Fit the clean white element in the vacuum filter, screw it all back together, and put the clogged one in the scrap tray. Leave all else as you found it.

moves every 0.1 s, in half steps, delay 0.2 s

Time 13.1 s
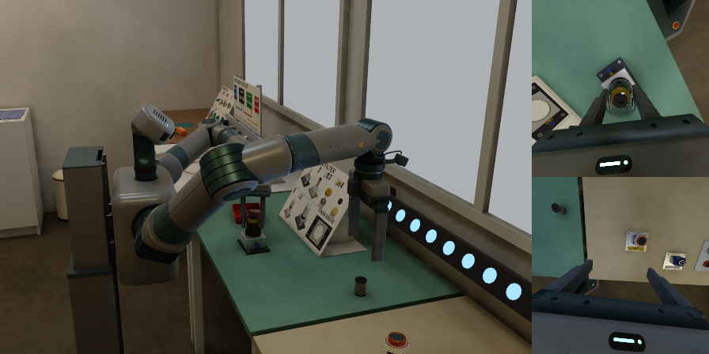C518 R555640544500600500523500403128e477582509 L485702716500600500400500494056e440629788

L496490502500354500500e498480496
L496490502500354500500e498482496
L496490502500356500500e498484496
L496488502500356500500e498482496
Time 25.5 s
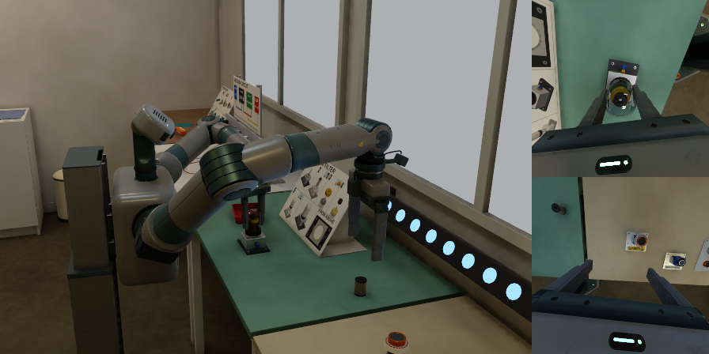C518 R555640544500600500524500403128e477582509 L485701716500600500433500425057e440626787

L496488502500354500500e496480497
L496488502500354500500e496480497
L496488502500354500500e496482497
L496488502500354500500e495480498
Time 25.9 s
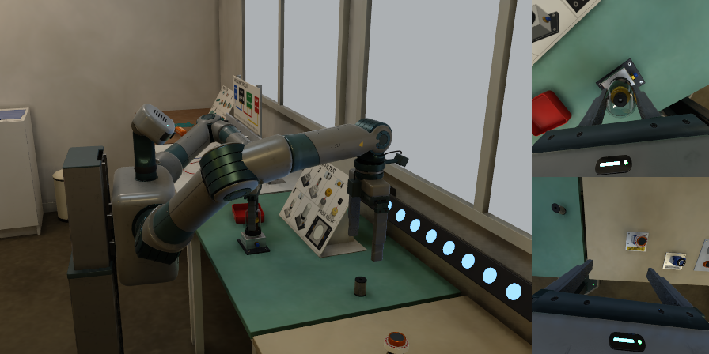C518 R555640544500600500524500403128e477582509 L485701716500600500506500400057e439623787

L496488502500354500500e497480495
L496488502500354500500e497480495
L496488502500354500500e496480496
L496488502500354500500e497480495
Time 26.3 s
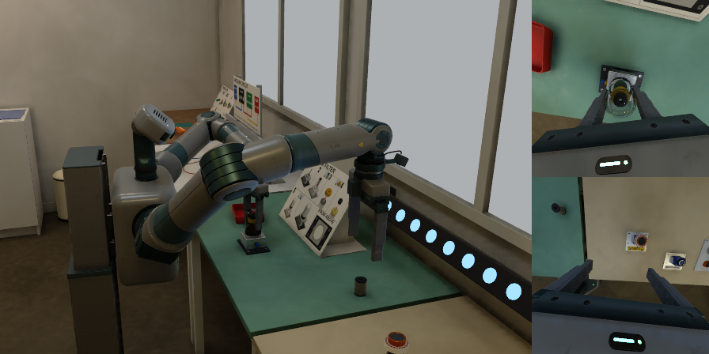C518 R555640544500600500523500403128e477582509 L485701716500600500575500434057e439621786

L496488502500362500500e497480495
L498492501500398500500
L500498500500442500500
hold
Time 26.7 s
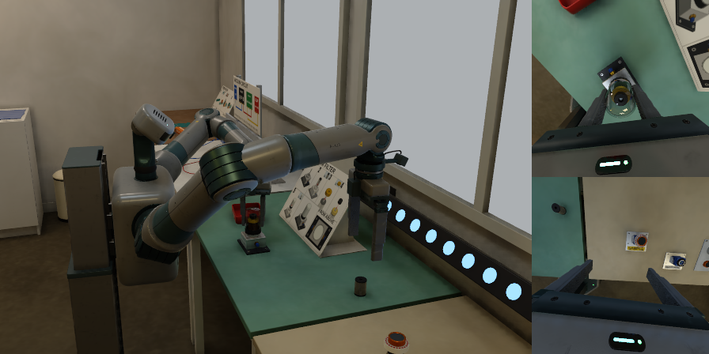C518 R555640544500600500524500403128e477582509 L484700716500600500600500506057e438618786

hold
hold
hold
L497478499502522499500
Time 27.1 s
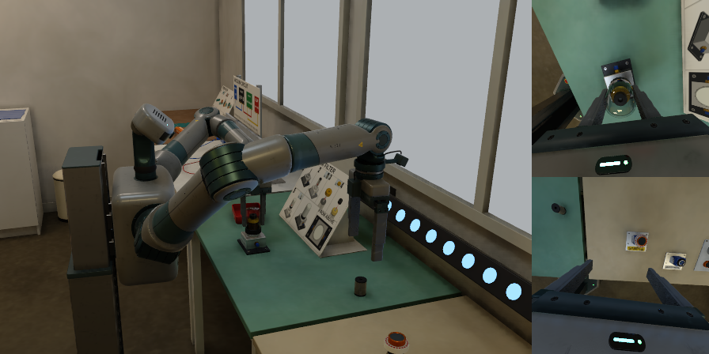C518 R555640544500600500524500403128e477582509 L485700716500600500597500522057e438618786

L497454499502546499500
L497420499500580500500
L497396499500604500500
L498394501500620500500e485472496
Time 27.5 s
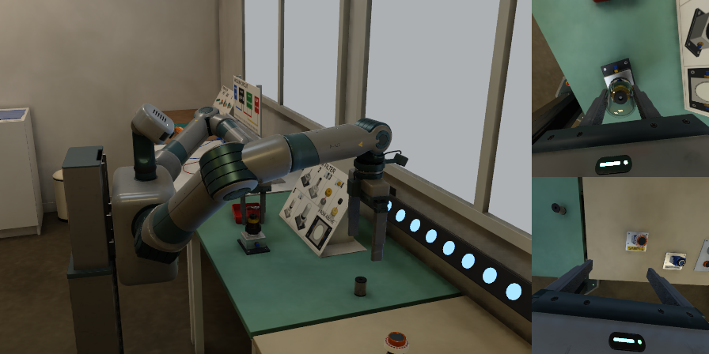C518 R555640544500600500524500403128e477582509 L485694716500600500600500502058e437616786

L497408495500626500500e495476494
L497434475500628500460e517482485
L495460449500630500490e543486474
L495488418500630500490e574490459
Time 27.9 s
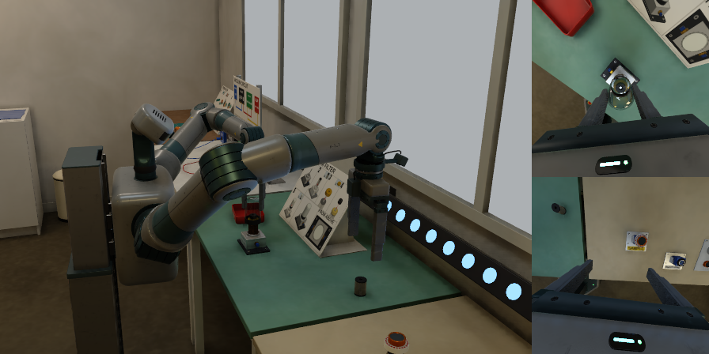C518 R555640544500600500523500403128e477582509 L485680716500600500585500447056e436612785

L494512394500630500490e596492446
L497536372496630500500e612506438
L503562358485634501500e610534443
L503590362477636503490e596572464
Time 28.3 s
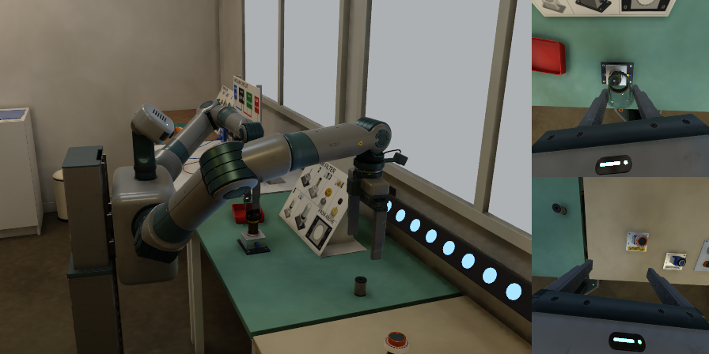C518 R555639546500600499524500403128e478582510 L483679708498600509532509406061e451607775

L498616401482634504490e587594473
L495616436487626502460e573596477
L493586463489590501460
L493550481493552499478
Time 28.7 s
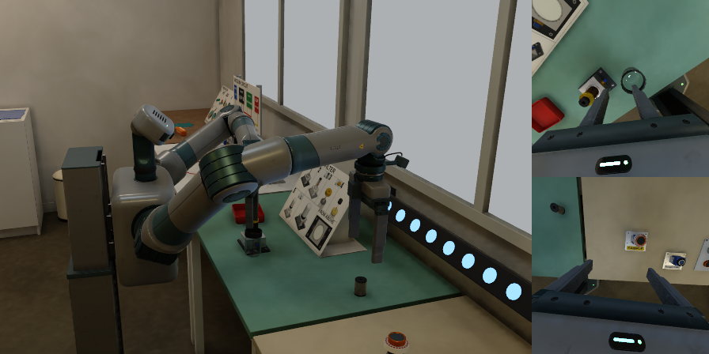C518 R555640543500600500523500403128e477582509 L485695686499600503452502412022e467618767

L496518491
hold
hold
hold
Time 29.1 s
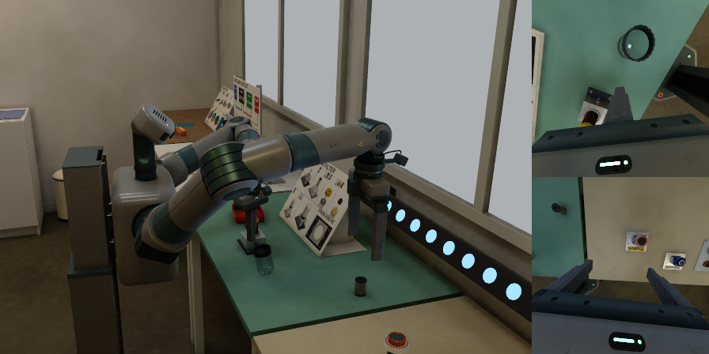C518 R555640544500600500524500403128e477582509 L484701684500600500434500425000e470623767

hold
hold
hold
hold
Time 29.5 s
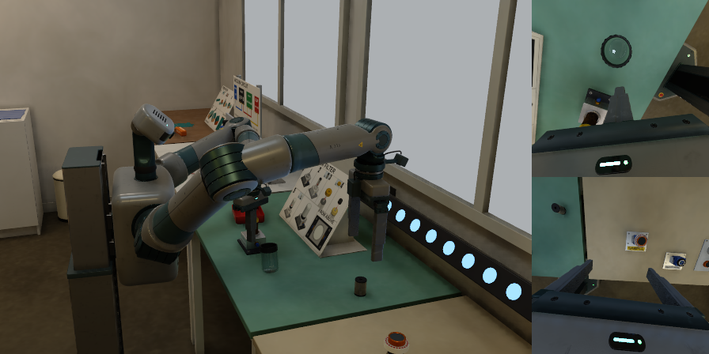C518 R555640544500600500523500403128e477582509 L484701684500600500433500425000e470623767

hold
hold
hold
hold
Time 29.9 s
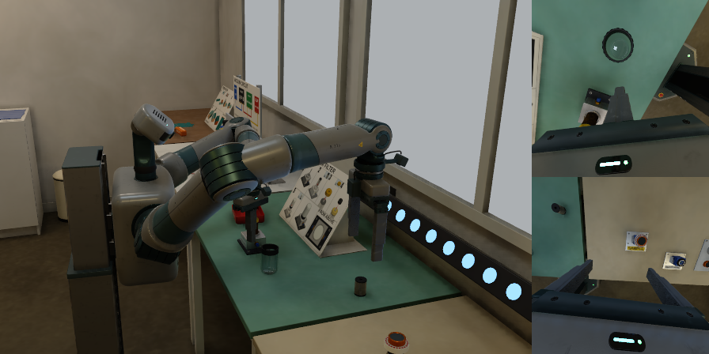C518 R555640544500600500523500403128e477582509 L484701684500600500433500425000e470623767

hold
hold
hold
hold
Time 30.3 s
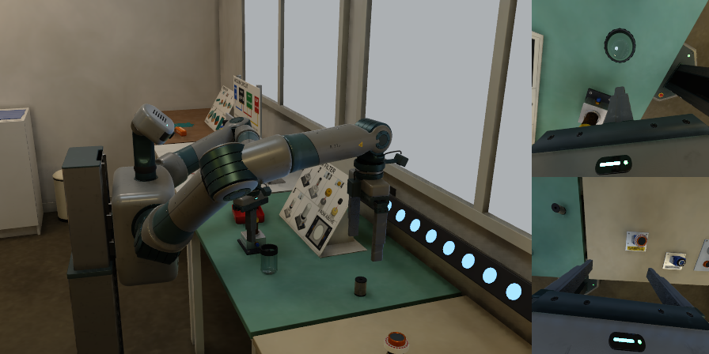C518 R555640544500600500524500403128e477582509 L484701684500600500433500425000e470623767

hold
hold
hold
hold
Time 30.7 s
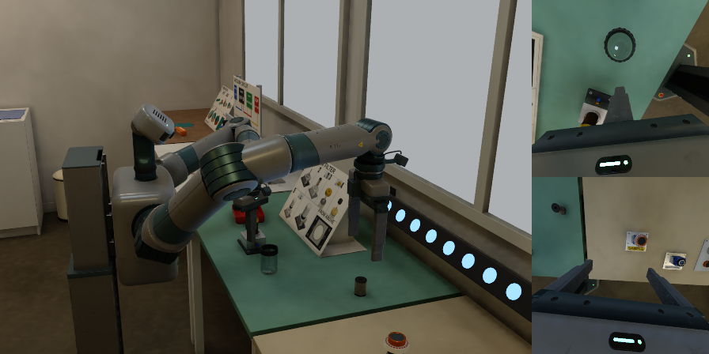C518 R555640544500600500524500403128e477582509 L484701684500600500433500425000e470623767

hold
L498498501500502500540
L504498498496510496540
L512496496491520491540
L525494492484538486540
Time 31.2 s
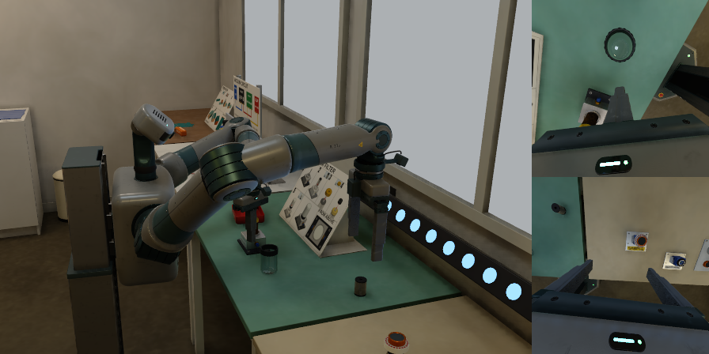C518 R555640544500600500524500403128e477582509 L484701684500600500433500426015e470624767

L535494489475552481540
L545494487467568478516
L550492484460578477500e438572564
L551494481454586480500e437578562
